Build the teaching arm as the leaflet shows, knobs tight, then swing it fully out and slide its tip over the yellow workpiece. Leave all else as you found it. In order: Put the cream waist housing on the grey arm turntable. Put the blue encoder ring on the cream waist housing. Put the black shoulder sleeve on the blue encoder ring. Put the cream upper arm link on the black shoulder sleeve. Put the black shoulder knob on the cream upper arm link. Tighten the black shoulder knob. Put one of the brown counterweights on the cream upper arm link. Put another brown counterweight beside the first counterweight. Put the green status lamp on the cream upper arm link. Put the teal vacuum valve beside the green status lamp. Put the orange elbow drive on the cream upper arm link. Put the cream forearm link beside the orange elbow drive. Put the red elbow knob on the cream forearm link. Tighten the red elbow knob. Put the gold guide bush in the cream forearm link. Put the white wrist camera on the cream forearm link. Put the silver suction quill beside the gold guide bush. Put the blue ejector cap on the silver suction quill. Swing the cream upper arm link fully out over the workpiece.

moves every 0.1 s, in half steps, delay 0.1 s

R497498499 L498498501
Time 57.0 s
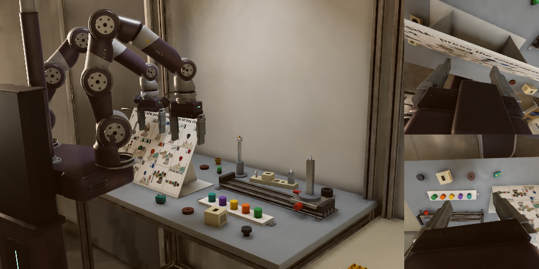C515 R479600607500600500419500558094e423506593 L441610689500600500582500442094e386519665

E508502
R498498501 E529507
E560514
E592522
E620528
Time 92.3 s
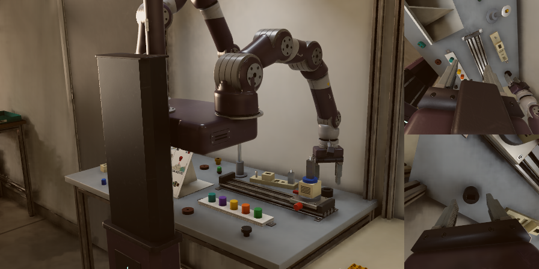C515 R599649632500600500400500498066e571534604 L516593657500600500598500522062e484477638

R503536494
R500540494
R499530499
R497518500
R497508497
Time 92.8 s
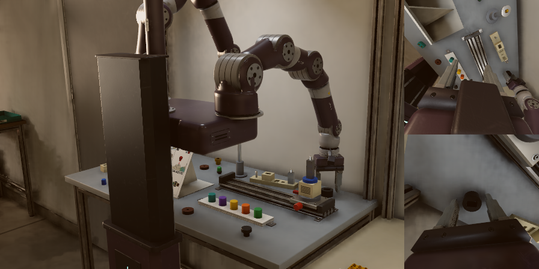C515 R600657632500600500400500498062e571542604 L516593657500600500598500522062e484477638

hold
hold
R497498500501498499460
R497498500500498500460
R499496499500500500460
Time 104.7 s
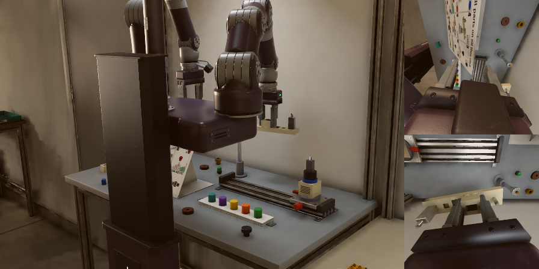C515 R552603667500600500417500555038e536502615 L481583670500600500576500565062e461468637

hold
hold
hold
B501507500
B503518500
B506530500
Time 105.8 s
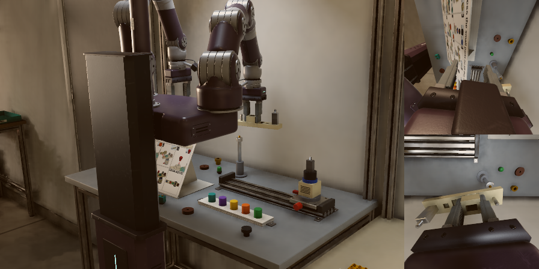C515 R538603688500600500417500555038e522501636 L467583691500600500576500565062e447468658

B510555500
B509549501
B507540501
B505530500
B504518500
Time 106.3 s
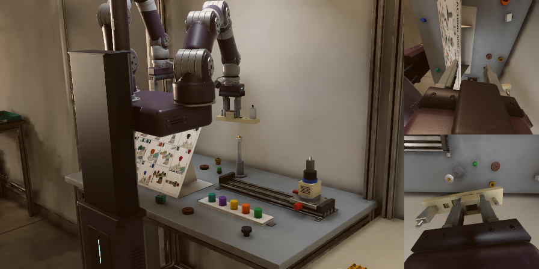C515 R520602712500600500416500555038e505501659 L450583715500600499576500565062e430468681

hold
hold
hold
hold
hold
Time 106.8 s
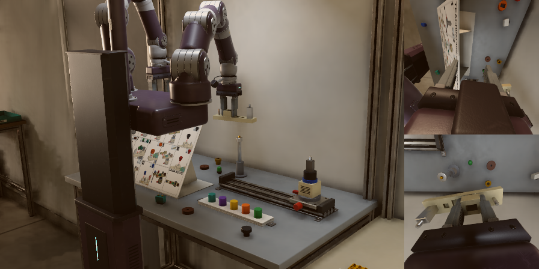C515 R519602714500600500417500555038e503501663 L448583717500600500576500565062e428467684

hold
hold
hold
hold
R510474473500514500500
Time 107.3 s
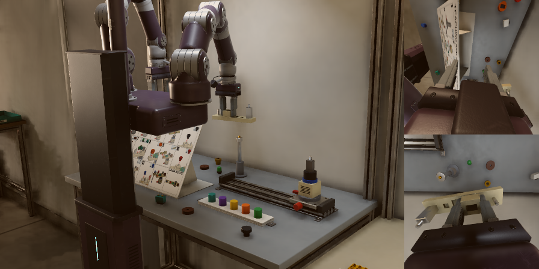C515 R518602715500600500416500555038e503501663 L448583718500600500576500565062e428468685

R520454452500532500500
R533460428500548500500
R543478410500560500500
R547490400499568499500
R550496397497576500500
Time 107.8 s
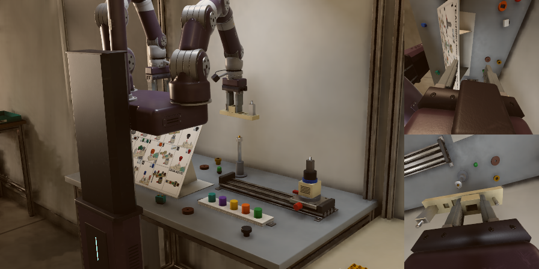C515 R525595701500600501440499580038e506491653 L448583718500600500576500565062e428468685

R553496397497584500500
R554494398497588500500
R554494401499592499500
R553496400499596499500
R550496397499598499500
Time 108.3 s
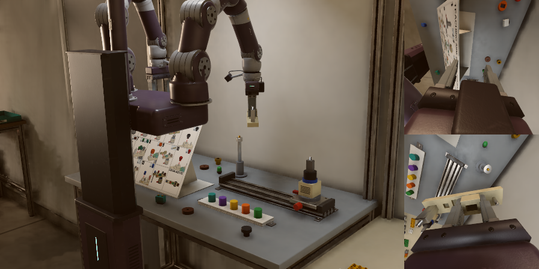C515 R539595674500600501516499599038e513483638 L448583718500600500576500565062e428468685

R550498394497598500500
R551500395497598500500
R550502400499598499500
R547500400499596499500
R550496400497594500500
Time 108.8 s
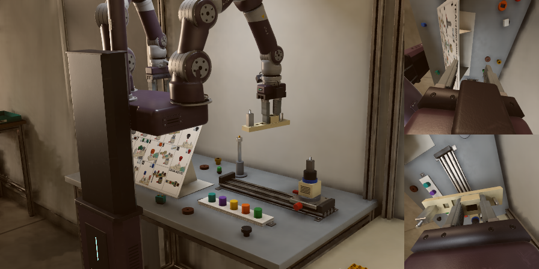C515 R554595646500600501589500545038e521481624 L448583718500600500576500565062e428468685

R550494400497590500500
R551496401497586500500
R551500401497578500500
R550506403499570499500
R545512410497558497500
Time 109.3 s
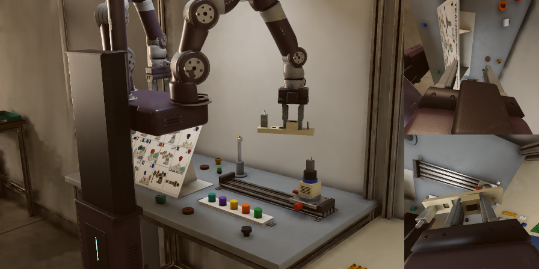C515 R568595619499600501593501464038e528481609 L448583718500600500576500565062e428468685

R537520424497546500500
R521532448499532499500
R510538470499520499500
R504534484499510499500
R501524493
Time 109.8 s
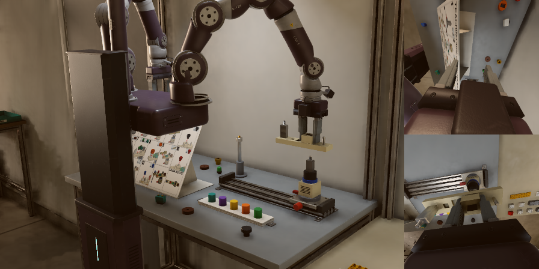C515 R576603602500600501572501431038e537488601 L448583718500600500576500565062e428468685

R500512497
hold
hold
hold
hold
hold
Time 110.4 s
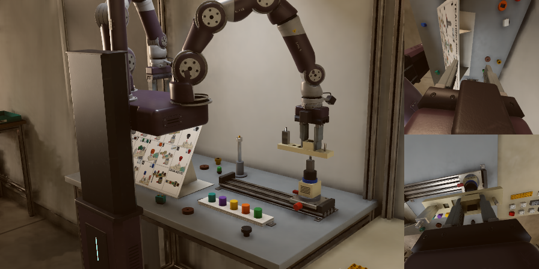C515 R577607601500600500571500430038e539491600 L448583718500600500576500565062e428468685

R494496503
hold
hold
hold
R499504501
R499512504
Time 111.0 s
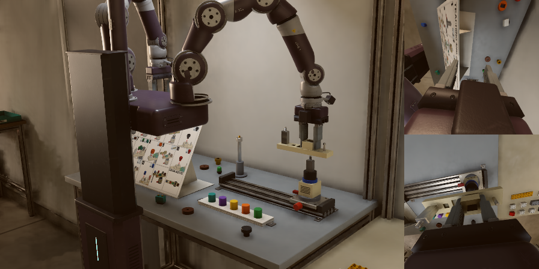C515 R577607601500600500571500430038e539491600 L448583718500600500576500565062e428468685

R496514504
R494516503
R496516501
R499514501
R497512500
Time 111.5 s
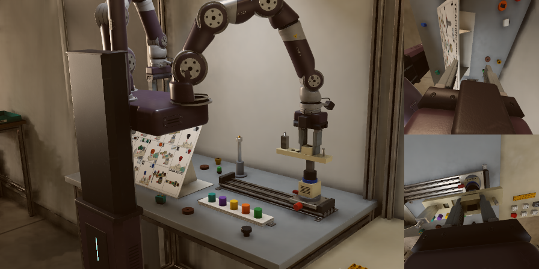C515 R576612602500600500571500430038e541494601 L448583718500600500576500565062e428468685

R496512499
R496514499501500501500
hold
hold
R497504500
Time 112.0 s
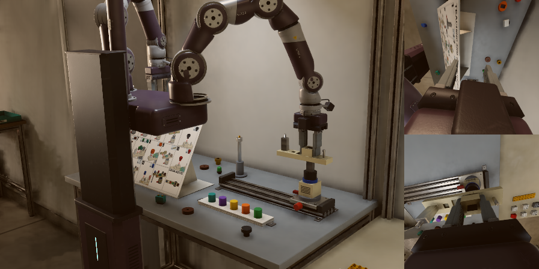C515 R577612602501600500571499430038e542495601 L447583718500600500576500565062e428468685

R497496500
R499494499
R499494496500498500500
R497496497
R497500500
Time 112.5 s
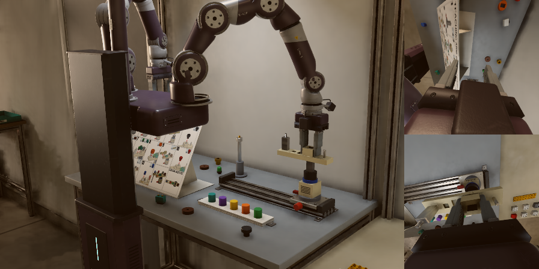C515 R577612602500600500572500430038e542495601 L448583718500600500576500565062e428468685

R497504500
R497506500
R497506503
R497506503
R497502503
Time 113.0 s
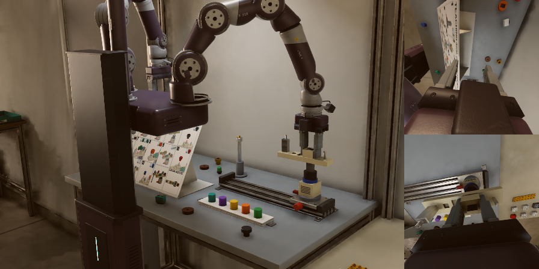C515 R577614602500600500572500430038e542496601 L448583717500600500576500565062e428468685

hold
hold
R499518501
R500536503
R500534503
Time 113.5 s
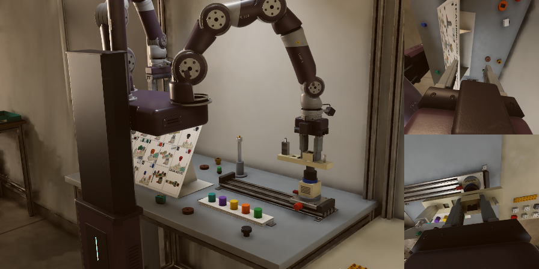C515 R577618602500600500572500431038e544498601 L448583717500600500576500565062e428468685

R497524503500500500515
R497512503501500499514
hold
hold
R497494500
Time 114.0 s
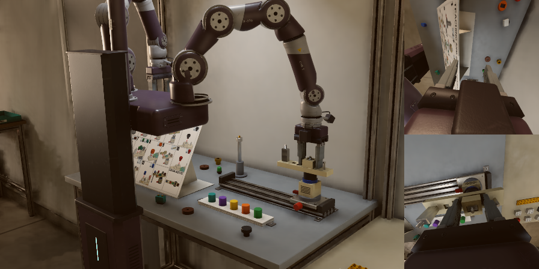C515 R577622602500600500572500431052e546502601 L448583718500600500576500565062e428468685

R497468497
R492446494500498500500
R469450480499484501500
R448466462499470501500
R431496448501460501500
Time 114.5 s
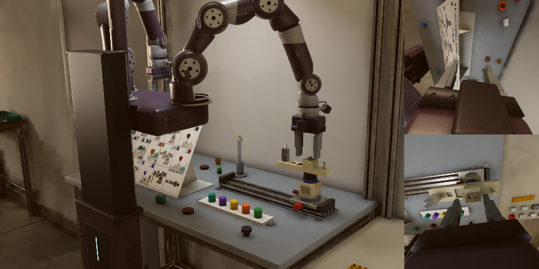C515 R573613599500600500578500437052e541495600 L448583718500600500576500565062e428468685

R422524442501454501504
R424536443500448500500
R425540448499442501500
R425540448499440501500
R427538446500438500500
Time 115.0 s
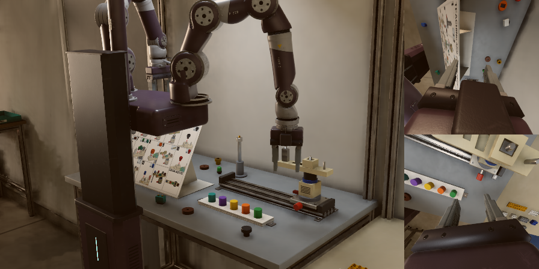C515 R553621584500600501598500481056e537495589 L448583718500600500576500565062e428468685

R424540443499438499500
R421542443500438500500e483538432
R422544445500442500503e477542426
R427544446499446499500e469546426 Le500500500
R432546455499454501495
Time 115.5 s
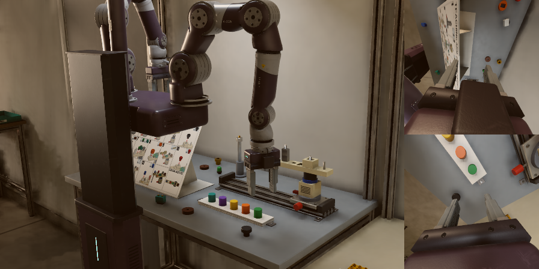C515 R532633568500600501593499537059e533504570 L448583717500600500576500565062e428468684

R443546463499462501500
R459548473497472500500
R472548480497480500500
R486540489499488501500
R493532499
